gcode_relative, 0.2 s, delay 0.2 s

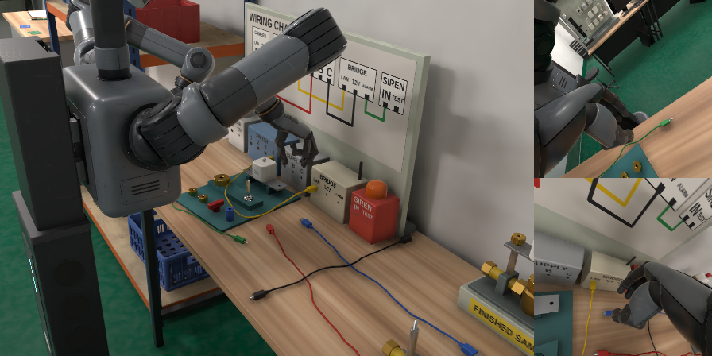R 472 -33 168, 0 -1 -100, 87 -50 0, 29, tips 16 24 123, 26 70 125, 6 70 125, -13 40 67. L 248 267 173, 0 0 -100, 100 1 0, 25, tips 17 -26 123, 25 -68 125, 6 -67 124, -13 -40 67. Base. Camera -251 -1065 747, 47 76 -45, 85 -52 2

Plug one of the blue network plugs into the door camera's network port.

T1 G91 G1 X4.4 Y-2.5 Z-0.9 A0.4 B0.1 C8.5 S31.2
T2 G91 G1 X0.0 Y0.0 Z0.0 A0.0 B0.0 C0.0 S25.6
